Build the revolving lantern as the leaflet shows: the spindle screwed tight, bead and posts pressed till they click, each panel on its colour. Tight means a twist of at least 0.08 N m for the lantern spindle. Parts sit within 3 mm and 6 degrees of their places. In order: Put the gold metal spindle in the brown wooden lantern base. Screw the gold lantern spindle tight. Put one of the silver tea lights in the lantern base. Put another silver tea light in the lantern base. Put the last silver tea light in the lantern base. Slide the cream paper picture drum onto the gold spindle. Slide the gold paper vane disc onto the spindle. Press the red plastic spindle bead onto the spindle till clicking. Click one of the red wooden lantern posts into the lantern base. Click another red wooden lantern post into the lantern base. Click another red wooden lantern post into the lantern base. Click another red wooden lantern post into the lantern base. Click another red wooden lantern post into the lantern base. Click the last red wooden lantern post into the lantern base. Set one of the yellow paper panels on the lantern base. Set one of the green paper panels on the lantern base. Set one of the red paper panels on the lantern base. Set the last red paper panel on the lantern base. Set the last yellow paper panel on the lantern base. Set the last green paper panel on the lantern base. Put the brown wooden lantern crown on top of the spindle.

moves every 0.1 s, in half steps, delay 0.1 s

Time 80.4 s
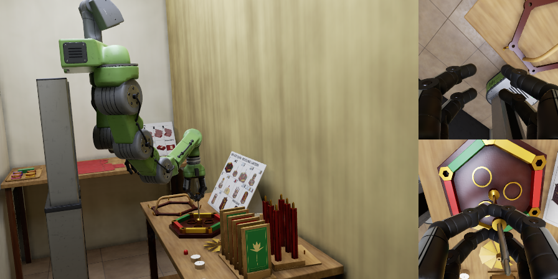C508 R481623688500600499596501530000t519494645i518506646m482506646r482494646e449577619 L404609777499600499589500454030t518523647i518477647m482477647r482523647e401560700

Rt500506497
Rt500501499i500494497m500494497r500506497
Rt500491501i500507500m500507500r500493500
Rt500484502i500516501m500516501r500484501
R500498493501496498500t500485502i500518501m500516501r500484501
R505494493501472498500i500517501
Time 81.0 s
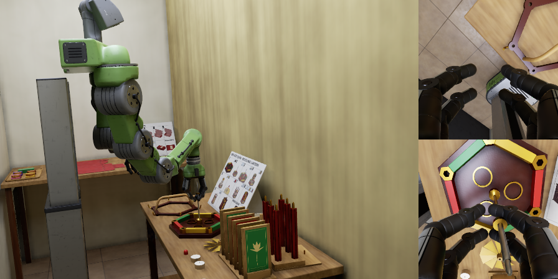C508 R480623687500600499595501530014t519483646i518513646m482515646r482485646e449577619 L404609777499600499589500454030t518523647i518477647m482477647r482523647e401560700

R509492497500446500500t500497500i500514501
R512488504500418500500
R510488510500400500500i500499500
R507488515500392500500i500496500
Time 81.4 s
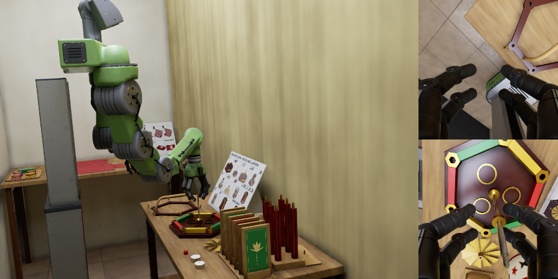C508 R483621688500600499571500570035t519477647i518528647m482523647r482478647e450575620 L404609776499600499589500454030t518523647i518477647m482477647r482523647e401560701

R504488515500390500500
R501488516500388500500i500497500
R500490514500388500500
R497494515502390501500
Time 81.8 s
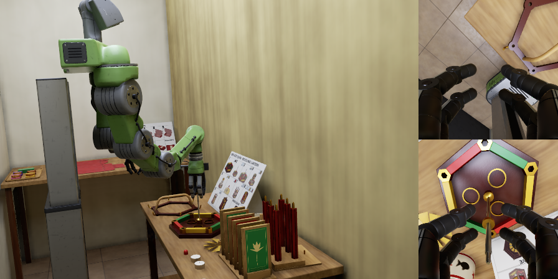C508 R484619692501600499497501600030t519477647i518523647m482523647r482477647e451571623 L404609777499600499589500454030t518523647i518477647m482477647r482523647e401560701

R495496514502390501500
R491498513500390500500
R488498511500390500500
R484498509500388500500
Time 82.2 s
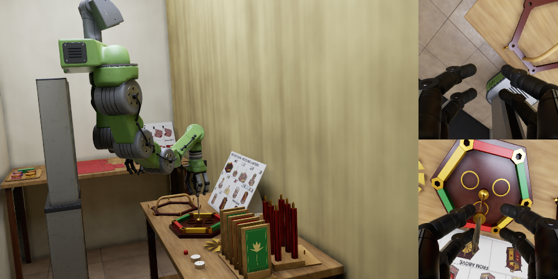C508 R482619695500600499425500567031t519476647i518523647m482523647r482477647e451568626 L404609776499600499589500454030t518523647i518477647m482477647r482523647e401560701

R484498506502388501500
R482496502502390501500t499504499
R477496498500390500500
R477498494500390500500t499506498
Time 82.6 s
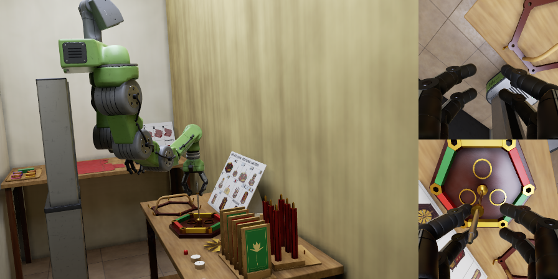C508 R479619696500600500400500490033t518474648i518523647m482523647r482477647e449567625 L404609776499600499589500454030t518523647i518477647m482477647r482523647e401560701

R480498491500390500500t500506498
R485498487502390501500
R489496485502390501500t501500500
R493498483500390500500t500498501
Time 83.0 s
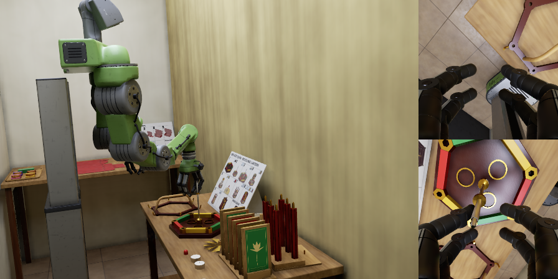C508 R475619695499600500439500421027t518480646i518523647m482523647r482477647e447566623 L404609776500600499589500454030t518523647i518477647m482477647r482523647e401560701

R495498482500390500500 L500498497
R498498482500390500500
R501496481500390500500t500499500
R504498481500390500500
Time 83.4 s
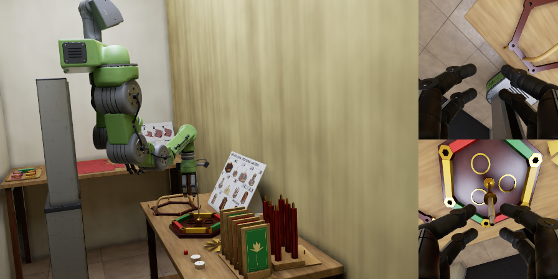C508 R475618691500600500517500401029t518478647i518523647m482523647r482477647e446564619 L404609776499600499589500454030t518523647i518477647m482477647r482523647e401560701

R505500482500388500500
R507500483500388500500
R512498486500390500500
R515498493500390500500
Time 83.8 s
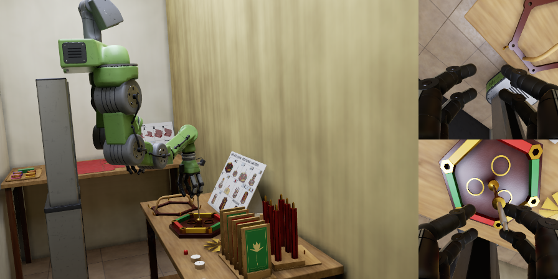C508 R476619687500600499584500445033t518477646i518526647m482523647r482477647e447562617 L404609776499600499589500454030t518523647i518477647m482477647r482523647e401560701

R516498499500392500500i500496499
R512500501500406500500i500493499
R506498502502428501500i500492498
R501498498502460501500i500492498
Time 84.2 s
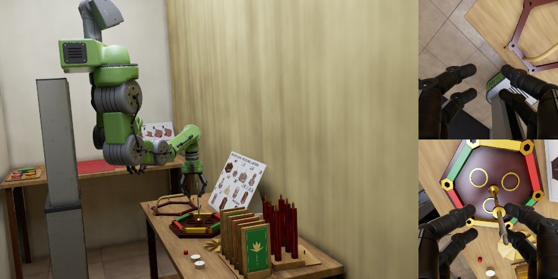C508 R480619687500600499599500515034t518477646i518527647m482523647r482477647e448559617 L404609777499600499589500454030t518523647i518477647m482477647r482523647e401560701

R500498497500486500500
Ri500493498
R498498496
hold
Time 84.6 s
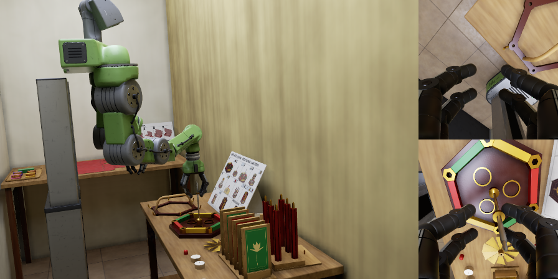C508 R480619687500600499596500527032t518477646i518525647m482523647r482477647e448559617 L404609776499600499589500454030t518523647i518477647m482477647r482523647e401560701

R505498496500502500500i500492498
R511500495500508500500
R509500494500524500500
R505498493500540500500
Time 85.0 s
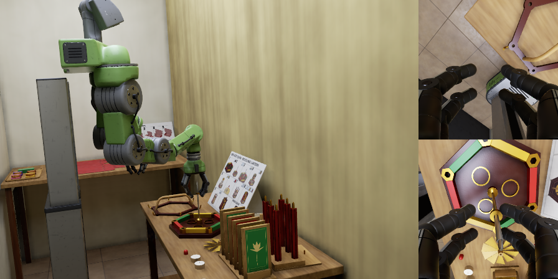C508 R482619687500600499597500523028t518477646i518521646m482523647r482477647e449559618 L404609776499600499589500454030t518523647i518477647m482477647r482523647e401560701

R499498494500548500500i500497500
R498500496501548498500i500499500
R497500498501530498500
R498498499500510500500i500503501
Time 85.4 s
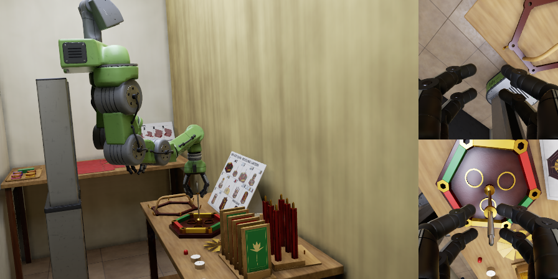C508 R482619687500600500600500490025t518477646i518518646m482523647r482477647e449560617 L404609776499600499589500454030t518523647i518477647m482477647r482523647e401560701

Ri500504501
Ri500504501
Rt500502500i500498500m500497500r500503500
R501498496t500505500i500496500m500495500r500505500
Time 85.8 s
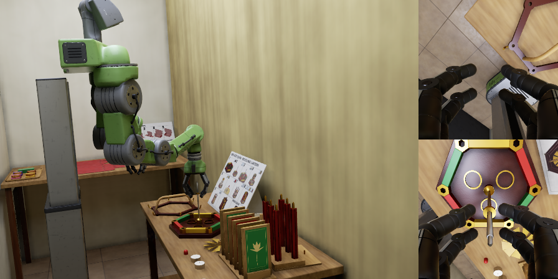C508 R482619687500600499599500489028t518477646i518521646m482523647r482477647e449560617 L404609776499600499589500454030t518523647i518477647m482477647r482523647e401560701

Ri500495500m500495500r500505500
Rt500505500i500496500m500495500r500505500
R500498497t500505500i500496500m500495500r500505500
Rt500505500i500495500m500495500r500505500
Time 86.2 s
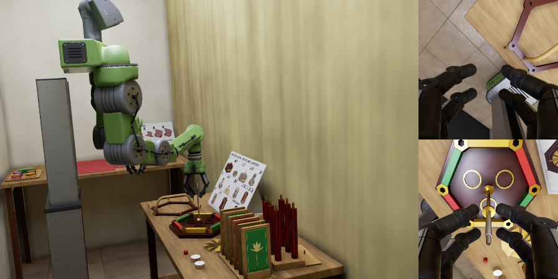C508 R482619687500600499599500489017t518483646i518516646m482517647r482483647e449560617 L404609776499600499589500454030t518523647i518477647m482477647r482523647e401560701

Rt500505500m500495500r500505500
Rt500499500i500501500m500495500r500505500
Rt500499500i500501500m500494500r500506500
Rm500494500r500506500
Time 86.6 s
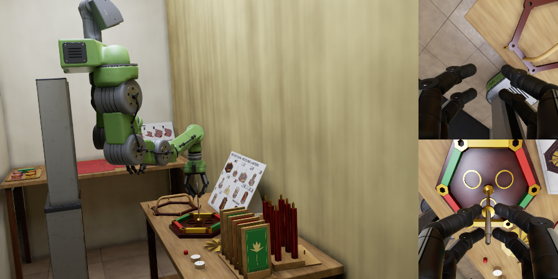C508 R482618687500600499599500489014t518485647i518516647m482511647r482489647e449560617 L404609776499600499589500454030t518523647i518477647m482477647r482523647e401560701

Rm500494500r500506500
Rt500504499i500495498m500496498r500504498
Rt500508497i500488496m500491495r500509495
Rt500512495i500483493m500486492r500514492
Rm500486493r500514493
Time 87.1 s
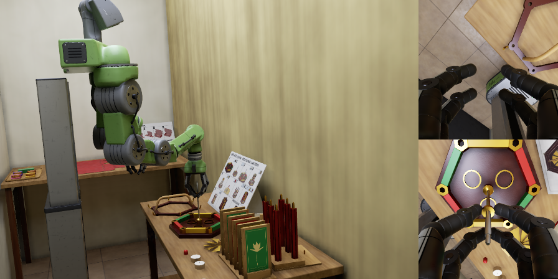C508 R483619687500600499599500489011t518487646i518513646m482506646r482494646e449560617 L404609776499600499589500454030t518523647i518477647m482477647r482523647e401560701

hold
R498498496500504500500i500485494
R494498498500528500500
R490498500500556500500
R486498502501584498500
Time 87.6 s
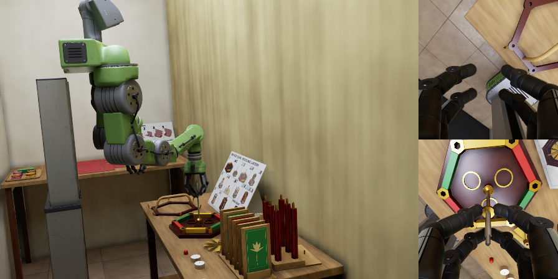C508 R482619687499600499595500469010t518487646i518514646m482506646r482494646e449561617 L404609776499600499589500454030t518523647i518477647m482477647r482523647e401560701

R485498504501602498500
R485498507500610500500
R488498511500612500500e501502513 Le500502503
R490498515500612500500
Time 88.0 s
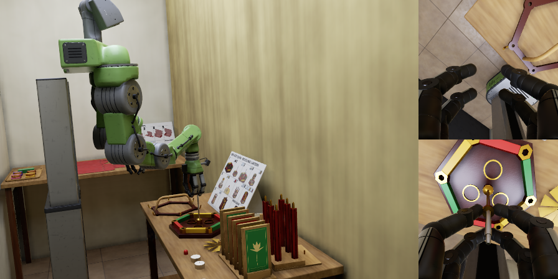C508 R479619689500600499545500411011t518487646i518514646m482506646r482494646e448563619 L404609776499600499589500454030t518523647i518477647m482477647r482523647e401560701

R494498515500612500500
R499496516500610500500
R501496516501612498500
R505496513501612498500
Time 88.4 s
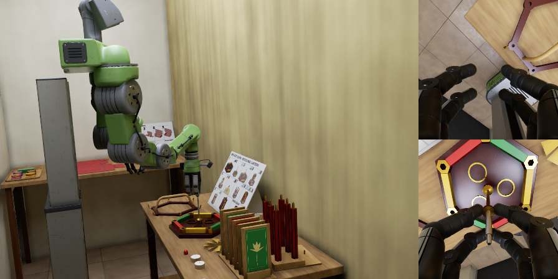C508 R479619693500600499464499407011t518487646i518514646m482506646r482494646e449565622 L404609776499600499589500454030t518523647i518477647m482477647r482523647e401560701

R509496511501612498500
R512496511501612498500
R514498508500612500500
R517498504500612500500
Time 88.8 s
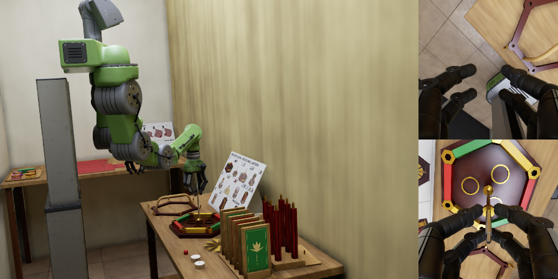C508 R481619695500600500407500464011t518487646i518514646m482506646r482494646e451566625 L404609776499600499589500454030t518523647i518477647m482477647r482523647e401560701

R518496503501612498500
R514496500501610498500
R514496498501612498500
R513496492501612498500
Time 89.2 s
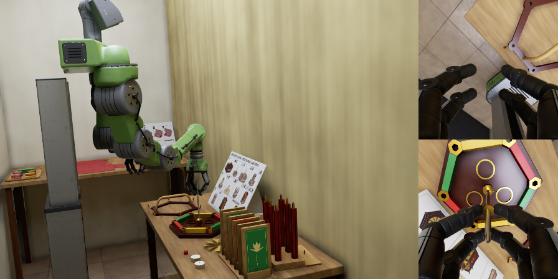C508 R485619695500600500410500544011t518487646i518513646m482506646r482494646e453567626 L404609776499600499589500454030t518523647i518477647m482477647r482523647e401560701

R512496489501612498500
R509496487500612500500
R506496485500612500500
R504496483500612500500
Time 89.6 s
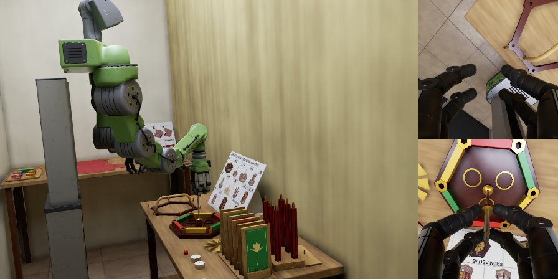C508 R487619693500600499472501596011t518486647i518512646m482506646r482494646e453570625 L404609776499600499589500454030t518523647i518477647m482477647r482523647e401560701

R500498483501612498500
R497498483501612498500
R494500484500610500500
R494500488500594500500
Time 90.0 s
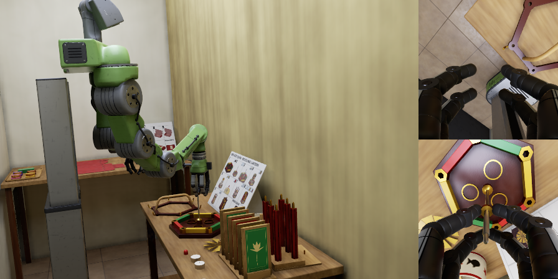C508 R487619689500600500551500586011t518485647i518512646m482506646r482494646e453573622 L404609776499600499589500454030t518523647i518477647m482477647r482523647e401560701

R494498491500572500500
R496498495500542500500
hold
hold
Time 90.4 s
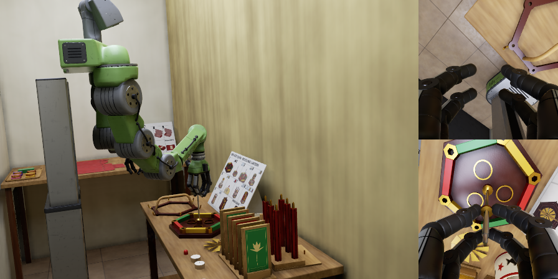C508 R486619688500600499577501563011t518485647i518512646m482506646r482494646e452574621 L404609776499600499589500454030t518523647i518477647m482477647r482523647e401560701

hold
Rt500506498i500494498m500493497r500507497
R500498497t500499500i500499500m500499500r500501500
Ri500501500m500501500r500499500
R500500497500496500500t500499500i500502500m500502500r500498500
R500500500500472500500t500499499i500502499m500502499r500498499
R502500504500444500500t500498500i500503500m500503500r500497500
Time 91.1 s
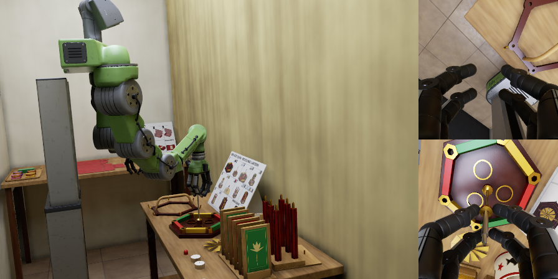C508 R486619688500600499572501570015t518483647i518514646m482508646r482492646e452574621 L404609776499600499589500454030t518523647i518477647m482477647r482523647e401560701

R504500508500416500500t500492499i500508500m500513500r500487500
R504498512502398501500t500488500i500513501m500518501r500482501
R502498514502390501500t501492500i500510501
R500498514501388498500t501498500i500506500
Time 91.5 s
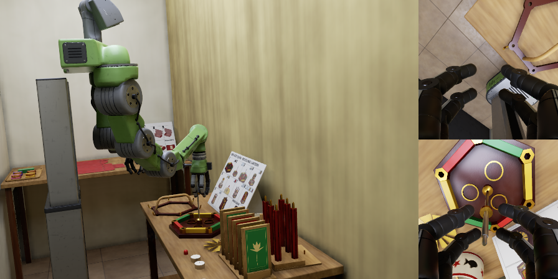C508 R487619691500600499509501600036t518472646i518525647m482523647r482477647e453571624 L404609776499600499589500454030t518523647i518477647m482477647r482523647e401560701

R497498515501388498500
R491498516500388500500t500501500
R488498514500390500500i500501500m500501500r500499500
R486498510500390500500
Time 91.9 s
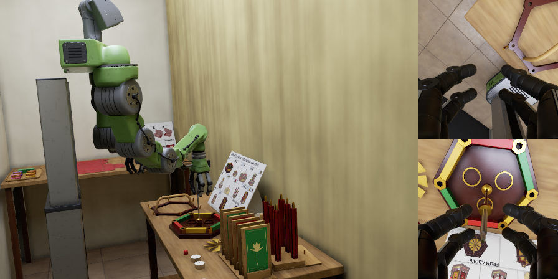C508 R486619695501600500433501574037t519473646i518527646m482527647r482474647e453568626 L404609776499600499589500454030t518523647i518477647m482477647r482523647e401560701

R484498506502388501500
R483500503502388501500
R483498500500388500500
R481496499500388500500
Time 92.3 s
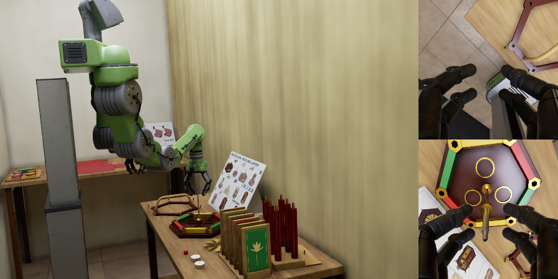C508 R483619696500600500400500500038t519473646i518527647m482527647r482473647e452567626 L404609776499600499589500454030t518523647i518477647m482477647r482523647e401560701

R482498495500388500500
R482498490500390500500
R485498487500388500500
R488498486500388500500
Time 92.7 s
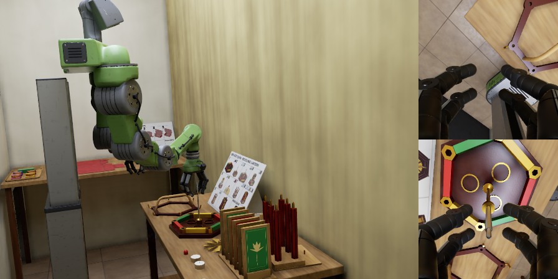C508 R479619695500600500432500427038t519473646i518527647m482527647r482473647e449566624 L404609776499600499589500454030t518523647i518477647m482477647r482523647e401560701

R490498483500388500500
R492498480500388500500
R498498479500390500500
R502500480500390500500
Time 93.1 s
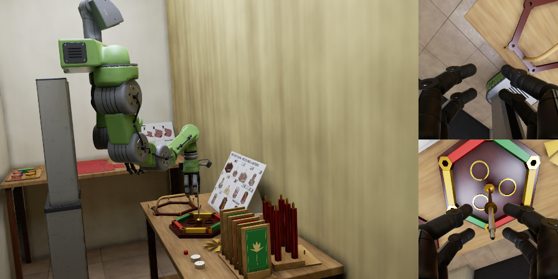C508 R478619691500600500508500400038t519473646i518527647m482527647r482473647e448565621 L404609776499600499589500454030t518523647i518477647m482477647r482523647e401560701

R505500482500388500500
R507500483499388502500
R509500487499388502500
R512500489500390500500
